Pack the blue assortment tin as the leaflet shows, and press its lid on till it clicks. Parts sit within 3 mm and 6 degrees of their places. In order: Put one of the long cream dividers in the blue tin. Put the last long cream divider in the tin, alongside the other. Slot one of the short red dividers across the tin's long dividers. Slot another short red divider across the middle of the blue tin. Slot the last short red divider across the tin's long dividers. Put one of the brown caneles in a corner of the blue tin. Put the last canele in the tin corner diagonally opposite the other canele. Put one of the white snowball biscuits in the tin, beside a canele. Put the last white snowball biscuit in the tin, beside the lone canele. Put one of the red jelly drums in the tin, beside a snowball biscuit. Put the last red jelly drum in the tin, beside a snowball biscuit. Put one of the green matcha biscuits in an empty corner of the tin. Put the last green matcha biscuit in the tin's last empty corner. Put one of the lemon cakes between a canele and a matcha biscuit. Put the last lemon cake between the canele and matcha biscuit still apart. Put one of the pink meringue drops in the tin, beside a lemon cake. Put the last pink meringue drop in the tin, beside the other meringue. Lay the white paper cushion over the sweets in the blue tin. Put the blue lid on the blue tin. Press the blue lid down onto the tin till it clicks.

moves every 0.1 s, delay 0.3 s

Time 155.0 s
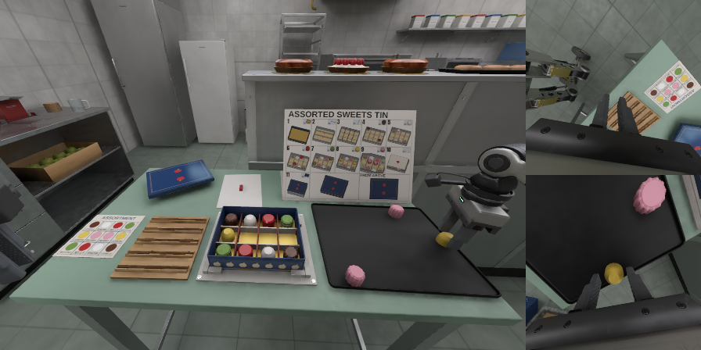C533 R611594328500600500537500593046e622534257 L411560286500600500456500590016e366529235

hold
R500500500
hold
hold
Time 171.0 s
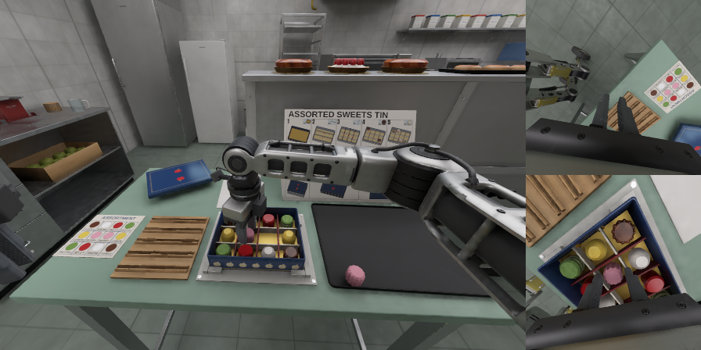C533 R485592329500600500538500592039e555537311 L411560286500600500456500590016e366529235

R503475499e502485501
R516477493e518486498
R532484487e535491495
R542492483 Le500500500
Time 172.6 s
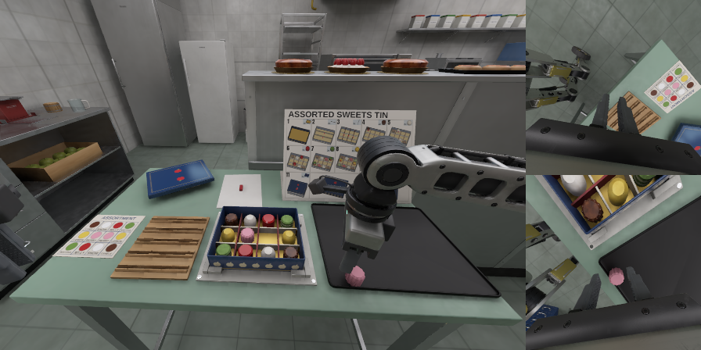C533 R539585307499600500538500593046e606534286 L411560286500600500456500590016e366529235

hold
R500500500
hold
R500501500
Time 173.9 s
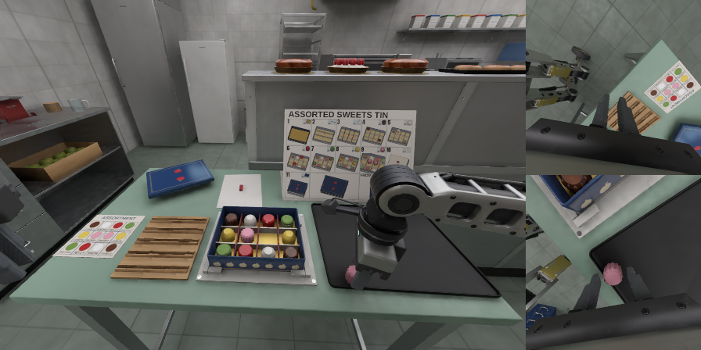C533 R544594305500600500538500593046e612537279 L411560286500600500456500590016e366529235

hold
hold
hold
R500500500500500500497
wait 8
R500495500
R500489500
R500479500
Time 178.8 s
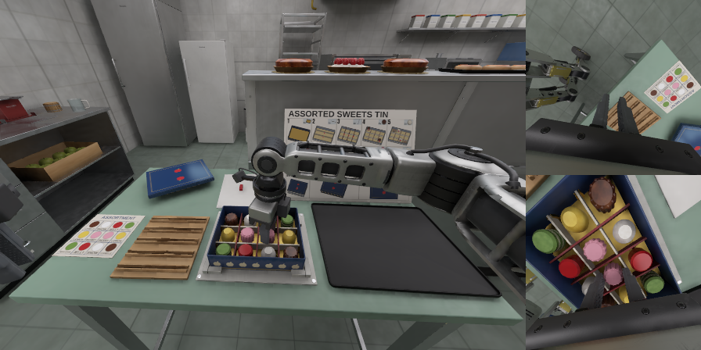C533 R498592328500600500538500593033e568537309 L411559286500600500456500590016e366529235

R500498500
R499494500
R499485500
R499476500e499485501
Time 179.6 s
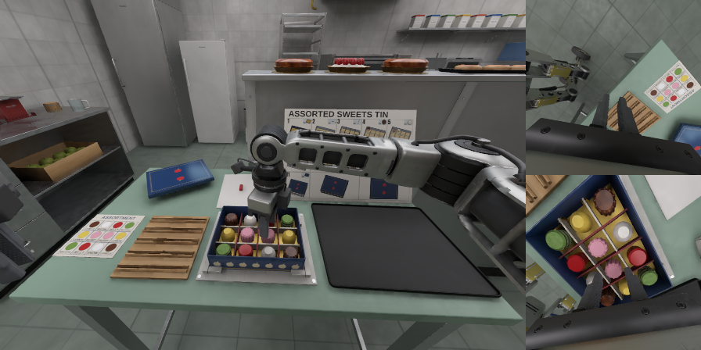C533 R498584328500600500538500593039e568534309 L411559286500600500456500590016e366529235

R544480483500497499500
R547487482499497499500
R547490482499497500500
R548491482500497500500e543497470
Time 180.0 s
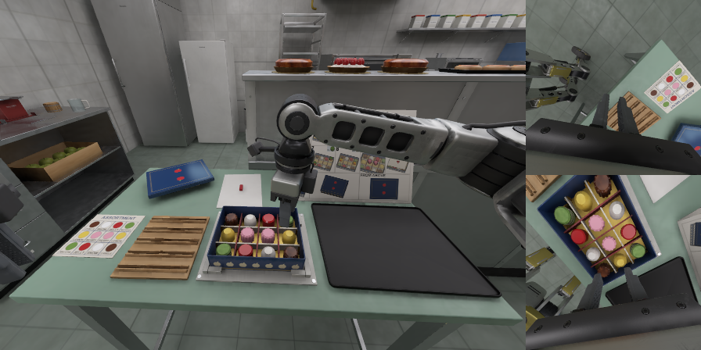C533 R511571324499600501535499594039e578528306 L411560286500600500456500590016e366529235

R548490482500497499500e541496467
R548490481499497499500
R547491481499497500500
R548492481500497500500
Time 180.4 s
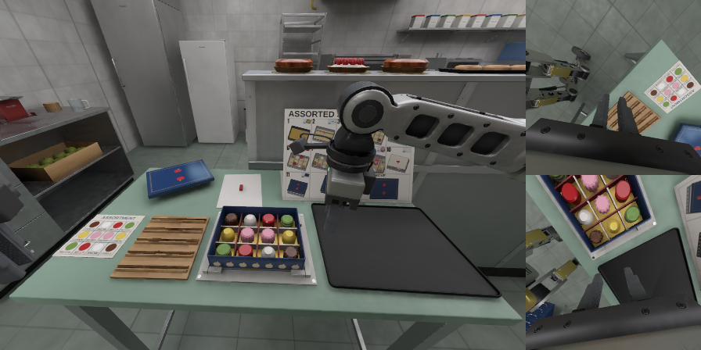C533 R531567316500600501531499595039e596527295 L411560286500600500456500590016e366529235

R546492482500498499500
R542491484499498499500
R533493488
R523496492
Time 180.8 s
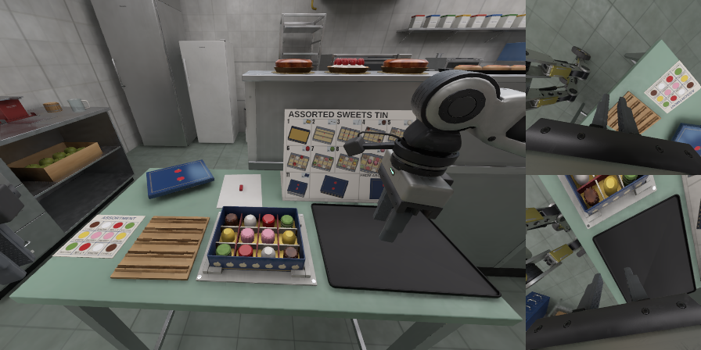C533 R552563308499600501527499596039e612527278 L411560286500600500456500590016e366529235

R512498495500499499500
R504499498
R501499500500500500500
hold
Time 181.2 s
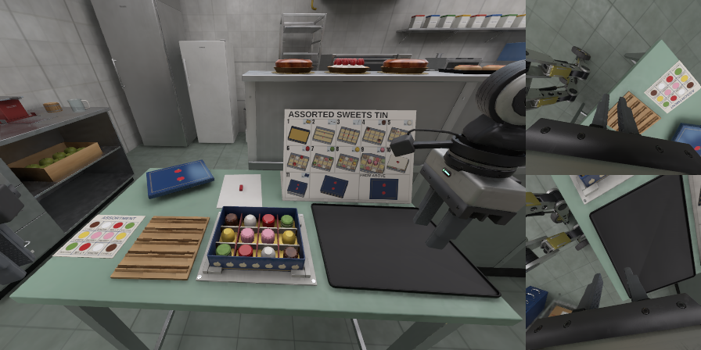C533 R565560303500600500525500597039e620529264 L411560286500600500456500590016e366529235

R500500500
B502500505
B509500517
B519501535
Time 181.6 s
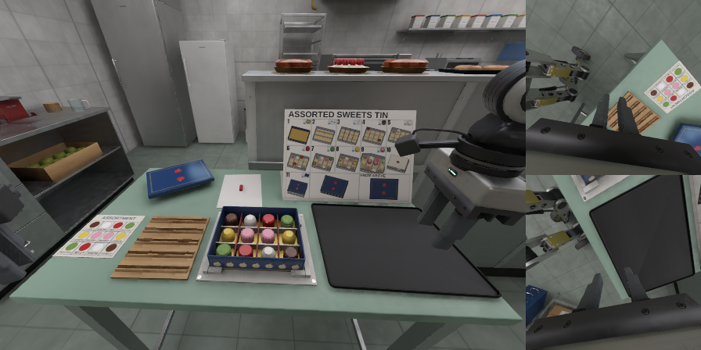C533 R565560303500600500525500597039e620529262 L411560286500600500456500590016e366529235

R499501502 L499501501 B529501550
R498501502 B535502561
B536502564
B534502562
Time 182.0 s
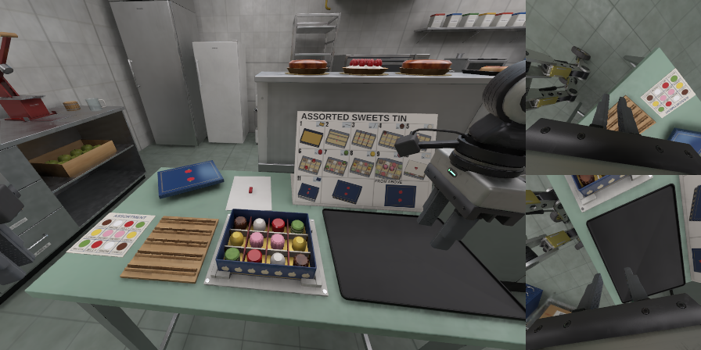C533 R565560303500600501525499597039e621529259 L411560286500600500456500590016e367529236

B529501553
B522501540
B512501522
R501499499
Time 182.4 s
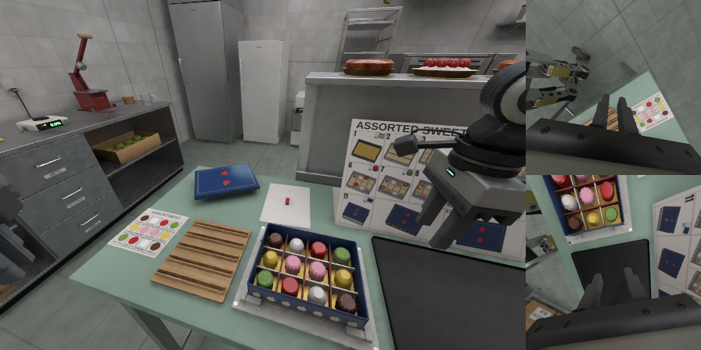C533 R565560303500600500525500597039e621529258 L411560286500600500456500590016e367529236

R501499498 L501499499
hold
hold
hold
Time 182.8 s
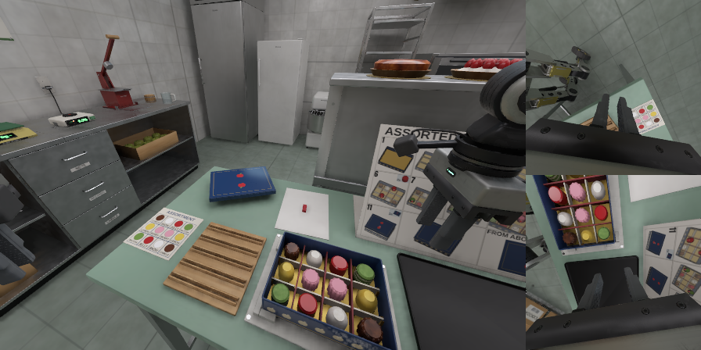C533 R565560303500600500525500597039e620529263 L411560286500600500456500590016e366529235

hold
R496500506500501500491
R491500513500504500500
R483500525500512500500
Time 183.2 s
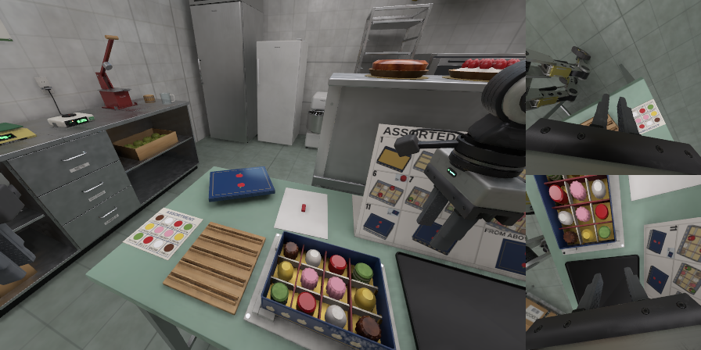C533 R565560303500600500525500597039e620529263 L411560286500600500456500590016e366529235

R477500535500521500500
R472500542500527500500
R470500545500530500500
R470500546500531500500
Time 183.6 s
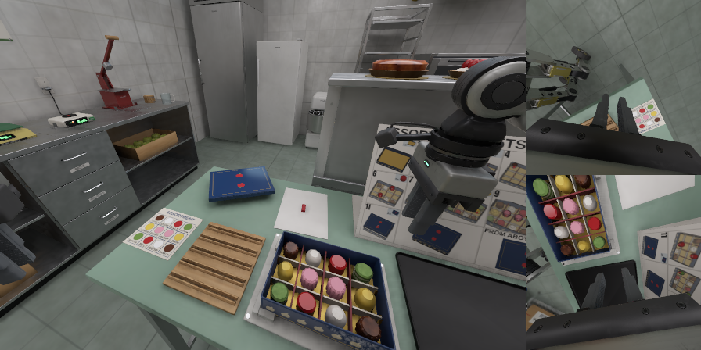C533 R560560311500600500537500593030e617528270 L411560286500600500456500590016e366529235

R470500546501532500500e467492534
R470501546501532500500
R469502547501532500500
R471510545501532500500
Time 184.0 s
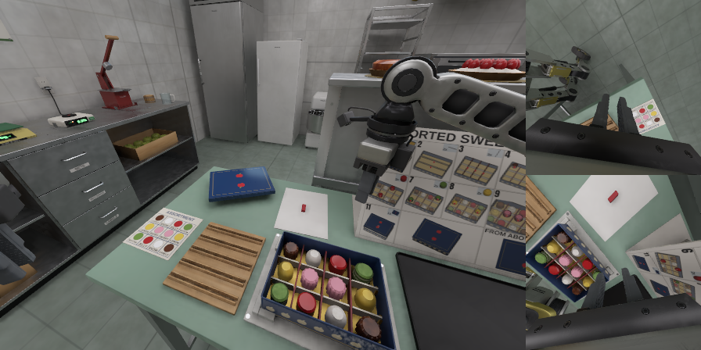C533 R547560330500600499573500568030e604527288 L411560286500600500456500590016e366529235

R474519541501531500500
R480532533501531500500
R486543524501531500500
R491547518501529500500e488518505
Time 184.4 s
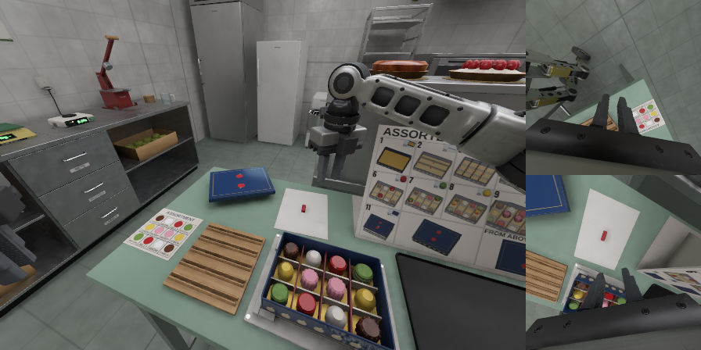C533 R534563349501600499596500527030e587525301 L411560286500600500456500590016e366529235

R493544513501525500500e490516504
R495533509501516500500
R496521505501507500500
R498509503
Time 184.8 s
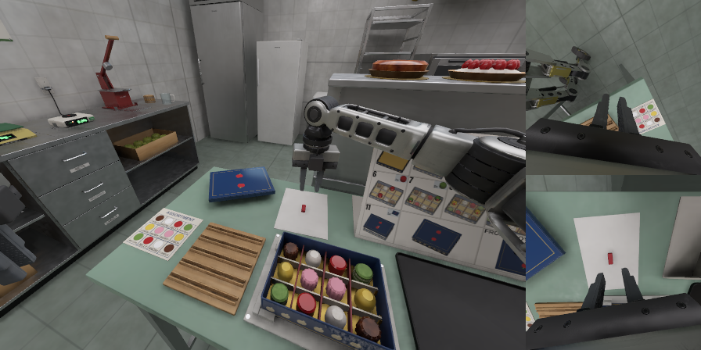C533 R528581359501600499599499483030e577531306 L411560286500600500456500590016e366529235

hold
R500500500
hold
hold
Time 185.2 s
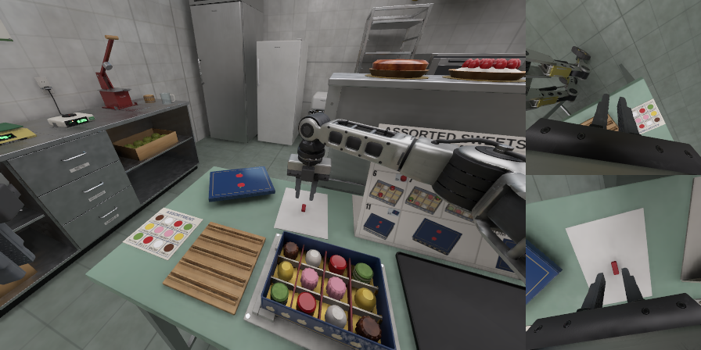C533 R526588361501600500596499473030e574535307 L411560286500600500456500590016e366529235

hold
R501506499500500501500
R502513498
R502520497
R501524497
R501519498
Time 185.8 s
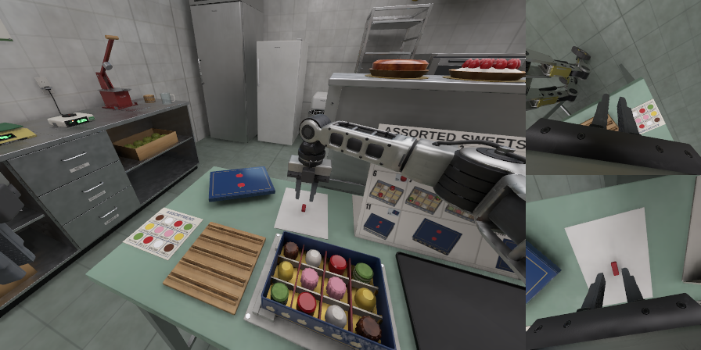C533 R527590361500600500596500473030e575536307 L411560286500600500456500590016e366529235

R501512499
R500505500
R500502500499500500500
hold
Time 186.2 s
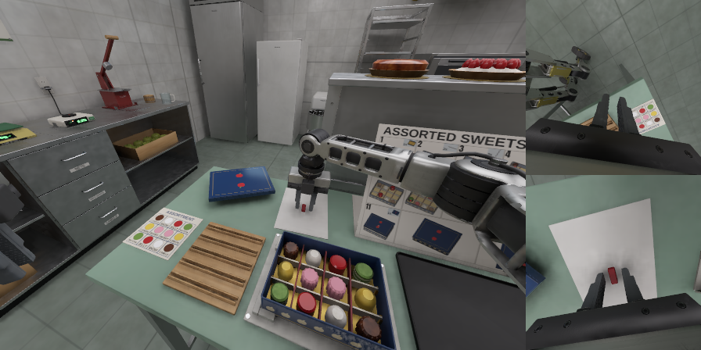C533 R527598360500600500596500473030e576540306 L411560286500600500456500590016e366529235

hold
R500501500500500500477
hold
hold
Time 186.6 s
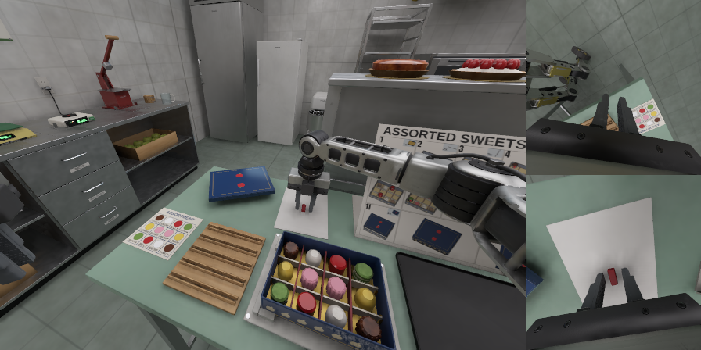C533 R527599360500600500596500473030e576541306 L411560286500600500456500590016e366529235

hold
R500500500
R500495500
R500487500
R500472500
R499461499500499500500e502480500
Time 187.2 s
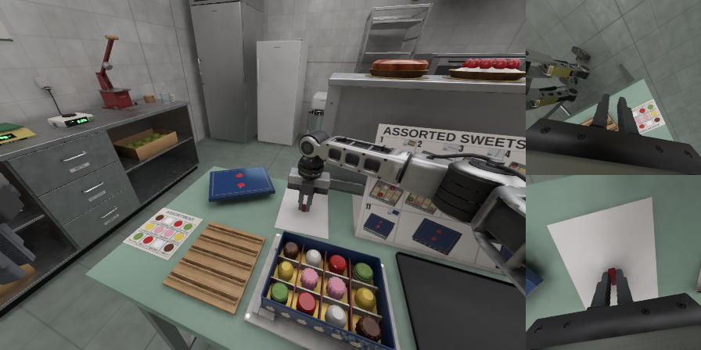C533 R527599360500600500596500473011e576541306 L411560286500600500456500590016e366529235

R499464491500493500500e507481498
R499474481500487500500
R499484474500482500500
R499490473500479500500
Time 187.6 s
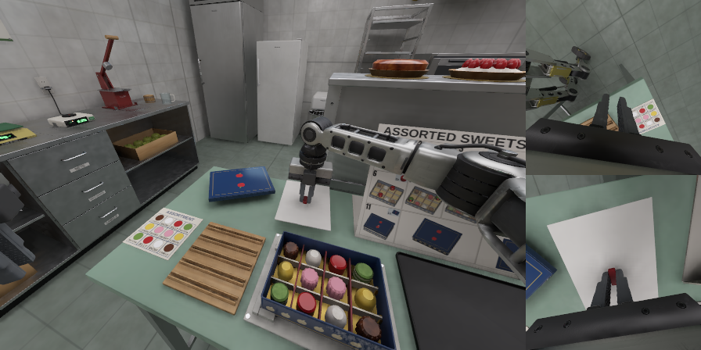C533 R527588360500600500596500473011e576536306 L411560286500600500456500590016e366529235

R499496472499479500500
R499498471499479500500
R499499471499479500500
R499500471499478500500
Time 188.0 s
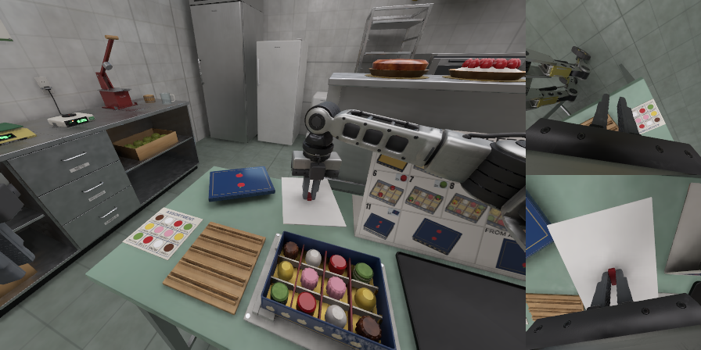C533 R527580350500600501600500498011e582532304 L411559286500600500456500590016e366529235

R499501471499478500500
R500500470500479500500e512499493
R500500470500479500500e511497493
R499500471500479500500
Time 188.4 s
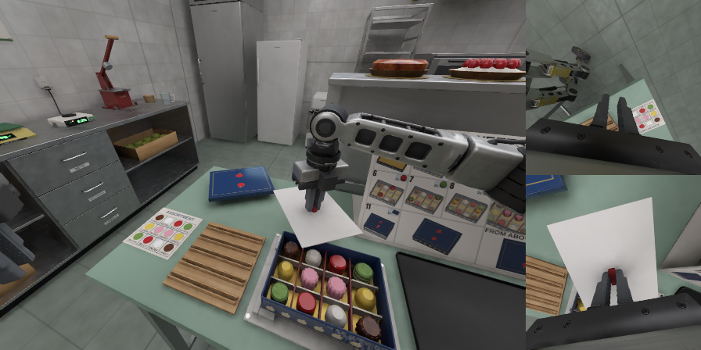C533 R526579337500600500595500530011e588533301 L411559286500600500456500590016e366529235

R498500472499479500500
R498499472499478500500
R499500471500478500500
R499501471500479500500
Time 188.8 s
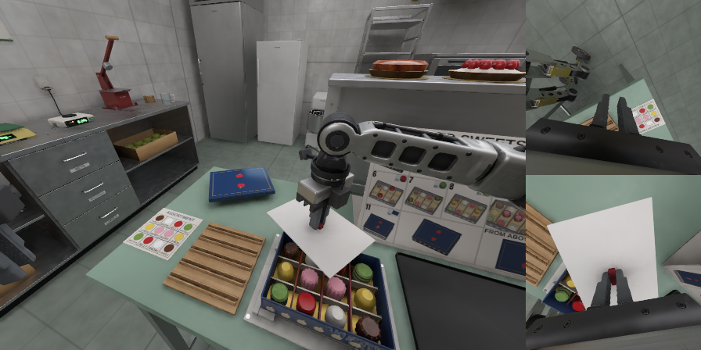C533 R526580324500600500581500559011e593533298 L411560286500600500456500590016e366529235

R499502471499479500500
R499503472499480500500
R499505474500484500500
R499507478500489500500
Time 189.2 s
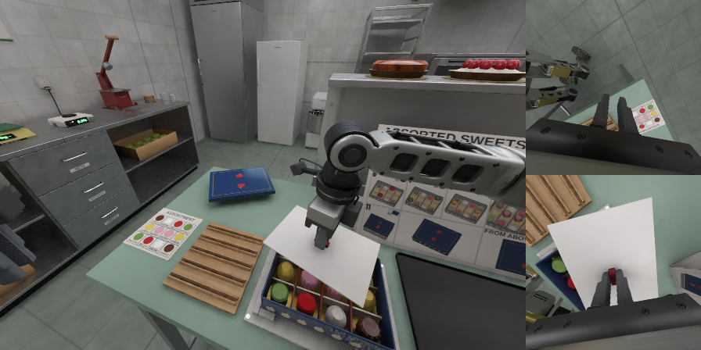C533 R526580312500600500558500582011e596533296 L411560286500600500456500590016e366529235

R500510487500494500500
R500512496
R500508500
hold
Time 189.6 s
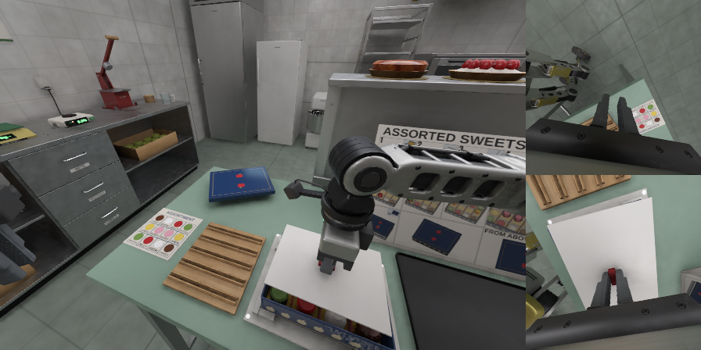C533 R525582301500600500536500593011e597535295 L411560286500600500456500590016e366529235

hold
R500500501
R500502501500501499500
R500505500e500498501
R499508500500500500500
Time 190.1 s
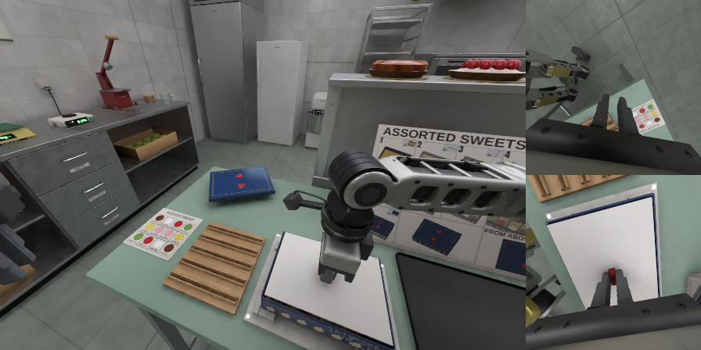C533 R525585299500600500534500594011e597536294 L411560286500600500456500590016e366529235

R500508500
R500507500
R500504500
hold
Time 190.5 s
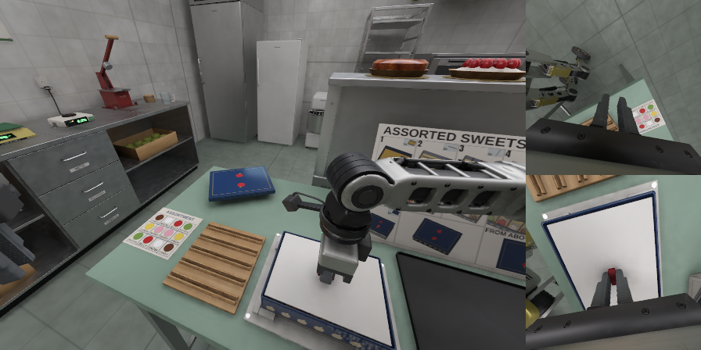C533 R525586300501600500535500594011e597535295 L411559286500600500456500590016e366529235

hold
R500500500500500500515 L502500507500500500497
R500498500500500500513 L505500516501500500500
R500487500 L510501530503501501500
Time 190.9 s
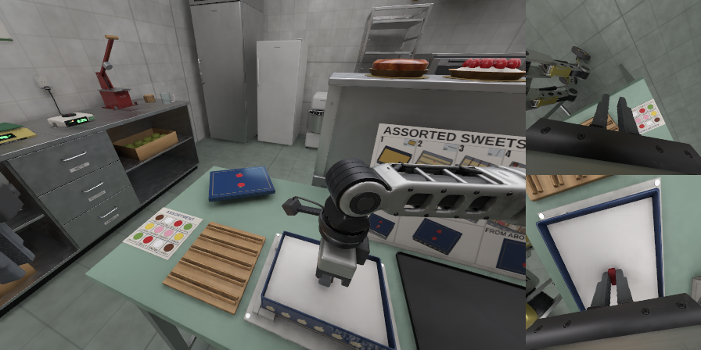C533 R525588300500600500535500594011e597537295 L411559286500600500456500590016e366529235

R499476503 L513501542505503502500
R496476520502498500500 L515500551507503503500
R493483539505495500500 L517499556509503503500e516494540
R491491551508493499500 L518500557510504503500
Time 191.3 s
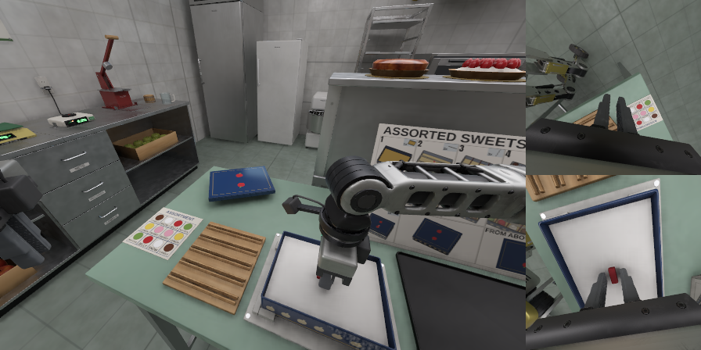C533 R525586300500600500535500594024e597536295 L414559293500600502456498590013e368528242

R490495556510491499489 L518500556510504503500
R490499558511490499500 L518500556509504503500
R489500559512490499500e484498510 L517499556509504503500
R489501559512490499500e482496510 L517499556510504503500
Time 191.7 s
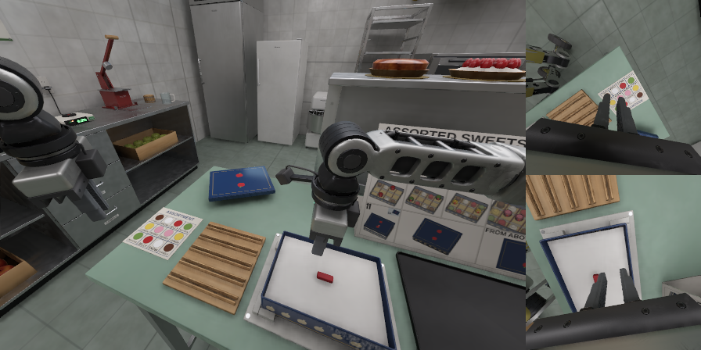C533 R522578314500600507529493595024e593532298 L421559316496599514462486591013e374527260

R488500558512490499500 L517499556510503503500
R488499558511490500500 L518499557510503503500
R489498559511490500500 L518499556510504503500
R489500559512490499500 L517504555509504504500
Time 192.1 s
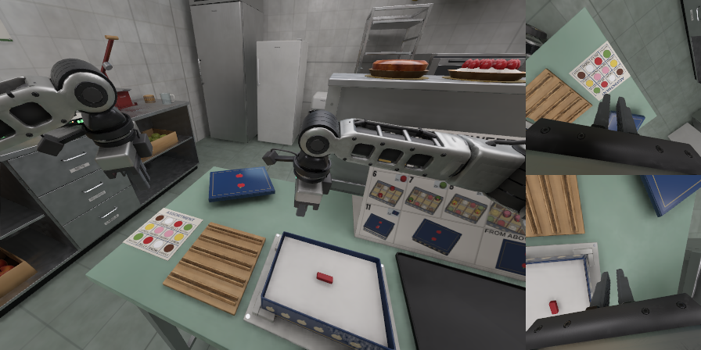C533 R518578339500597522514478596013e585531302 L428560340493596526468473591013e385526275

R489501559512489499500 L516512553509504504500e532501520
R489503558512489500500 L513527545510504503500e523510514
R489505556512490500500 L509538535510504503500
R489511552511491499500 L507545525509503503500
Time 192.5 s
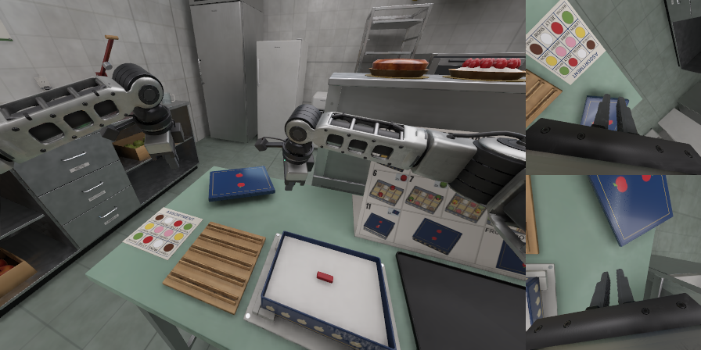C533 R513577364496593537500463593013e576532306 L436560364490592539474460588013e399526287

R490517546510492499500 L505544518508503502500
R494517532507495500500 L503534511505502501500
R496513518 L501522507
R498507508 L501510503
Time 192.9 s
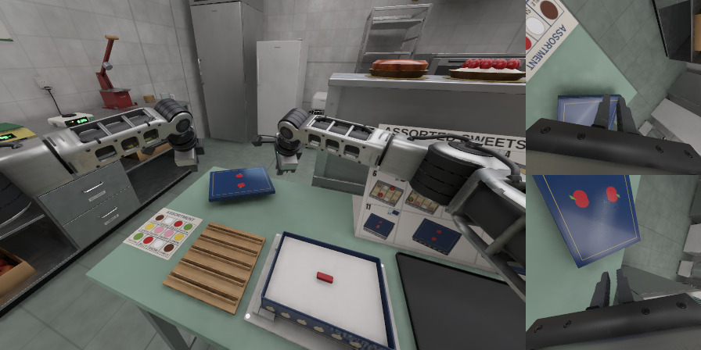C533 R508580388491586550486449585013e564535310 L440575380488585551480448583013e408533292

hold
hold
hold
hold
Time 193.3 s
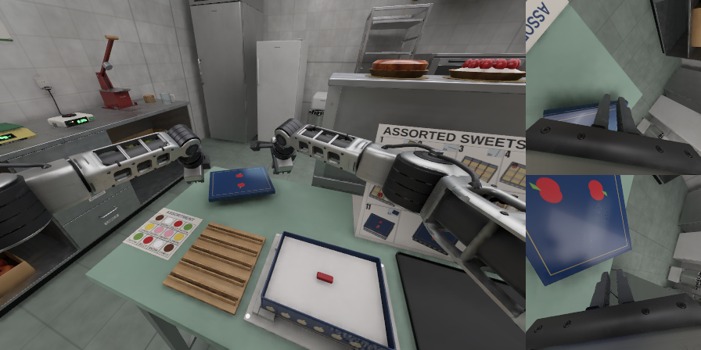C533 R506586397488583554483445581013e557539310 L441585384488583554482444581013e410539292

hold
R499506499 L503506500
R498512499 L505512499
R496519498e497505500 L507520499
R495521498 L506522500
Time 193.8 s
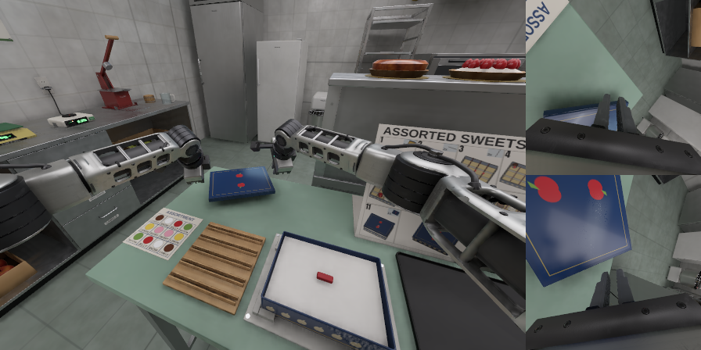C533 R506586397488583555483444581013e557539310 L441585384488583554482444581013e410539292

R497517499 L504519500
R499510500 L502511500
R500504500501500500500
hold
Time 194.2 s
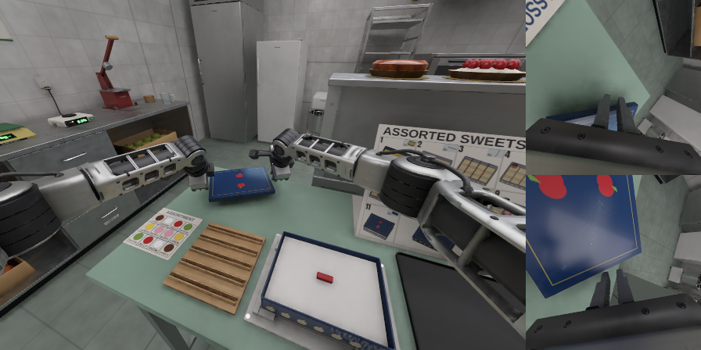C533 R504593396488583555483444581013e556541310 L444593383488583554482444581013e412543293

R500500500
L500500501
hold
hold
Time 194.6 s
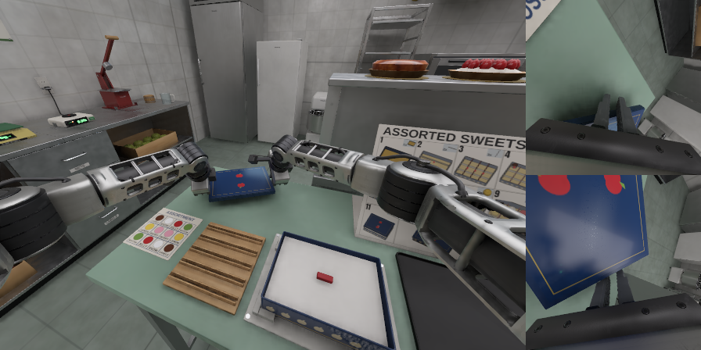C533 R504596396488583555483444581013e555543310 L444596383488583554482444581013e412544293

R499500499 L502499499
R497500497499500500500 L504499498500501500500
R495500497 L506499499
R494498499 L505499501
